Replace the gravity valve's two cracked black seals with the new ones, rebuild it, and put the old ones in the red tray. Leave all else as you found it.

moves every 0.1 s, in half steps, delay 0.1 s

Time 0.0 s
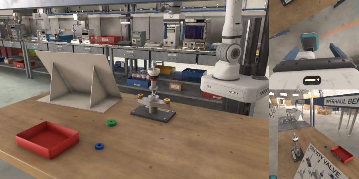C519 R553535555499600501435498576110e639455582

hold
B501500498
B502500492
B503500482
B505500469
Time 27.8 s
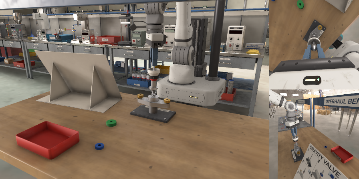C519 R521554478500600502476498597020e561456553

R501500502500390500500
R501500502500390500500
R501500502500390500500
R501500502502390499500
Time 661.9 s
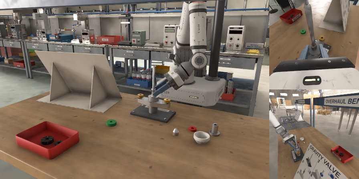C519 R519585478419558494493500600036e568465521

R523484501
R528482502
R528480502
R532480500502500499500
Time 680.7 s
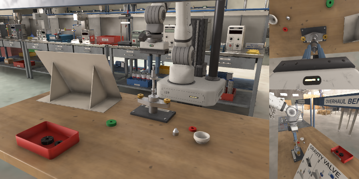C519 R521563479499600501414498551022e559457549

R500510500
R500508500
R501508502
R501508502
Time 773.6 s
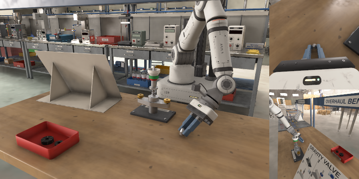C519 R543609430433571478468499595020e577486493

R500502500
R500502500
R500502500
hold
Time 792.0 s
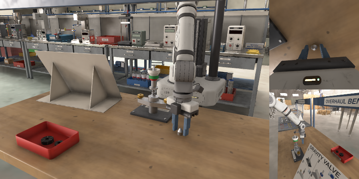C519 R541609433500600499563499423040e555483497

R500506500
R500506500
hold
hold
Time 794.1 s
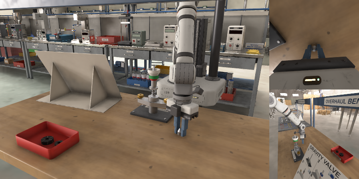C519 R541611433500600499563499423020e555484496

R500488500
R500486500
R500482500
R500478500
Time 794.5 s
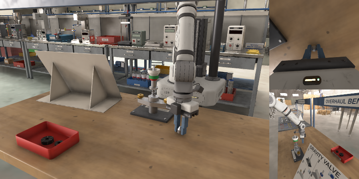C519 R541609433500600499563499423020e555483497

R500474500
R500474500
R500474500
R500474500
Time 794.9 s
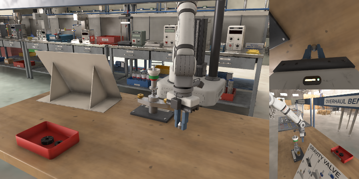C519 R541603433500600499563499423020e556480500

R500474500
R499474503
R499474503
R499474503
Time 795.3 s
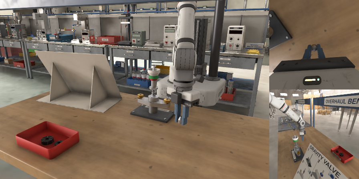C519 R541598433500600499563499423020e556478502

R498476504
R498476504
R498474504
R498472504
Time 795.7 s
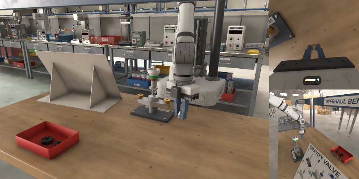C519 R541594433500600499563499423020e556476505

R496474505
R496474505
R497474507
R498474508
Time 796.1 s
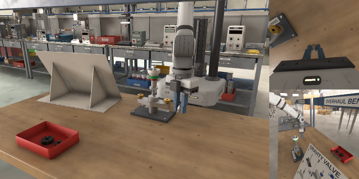C519 R540588434500600499563499423020e557473508

R497476507
R497474507
R497474507
R497474507
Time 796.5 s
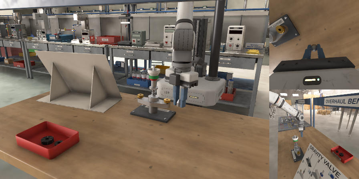C519 R540582436500600499563499423020e557471512

R497476507
R496476508
R496476508
R497474507
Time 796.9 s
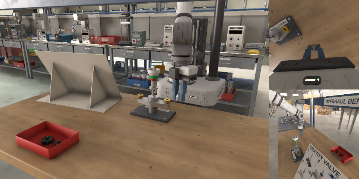C519 R539577437500600499563499423020e557469515

R497476507
R497476507
R496476505
R497474507
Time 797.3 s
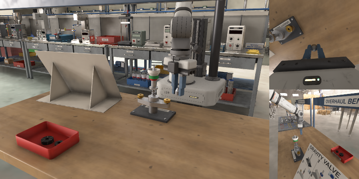C519 R538572439500600499563499423020e558467518

R497474507
R497474507
R497476507
R497476509
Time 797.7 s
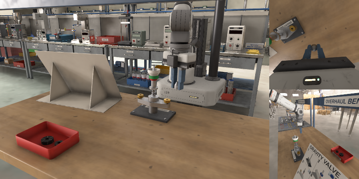C519 R538567440500600499563499423020e558466521

R497476509
R497476509
R496476508
R494476509
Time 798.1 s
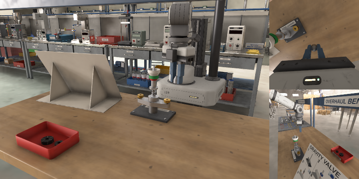C519 R537562442500600499563499423020e558464524

R495476511
R496476512
R495478513
R493480515
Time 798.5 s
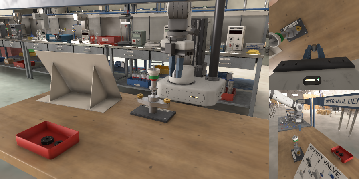C519 R536557444500600499563499423020e559463528

R493480515
R493478515
R495480513
R494482512
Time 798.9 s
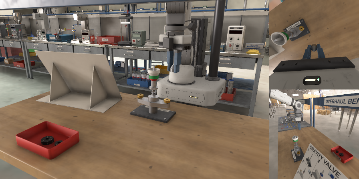C519 R534553447500600499563499423020e559461531

R495486511
R496486508
R497490507
R498492504
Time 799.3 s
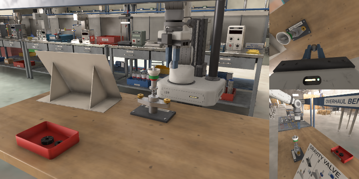C519 R533550449500600499563499423020e559460534

hold
R498498501
hold
hold
hold
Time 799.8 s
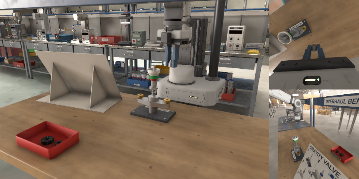C519 R533549449500600499563499423020e559460534

R499500503
R497500507
R495498511
R495498513
R494498516
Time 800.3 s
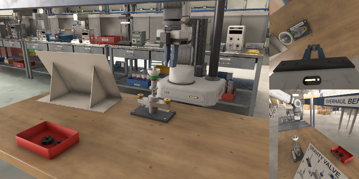C519 R532549451500600499563499423020e559460535

R493498517
R489498520
R489498522
R490498524
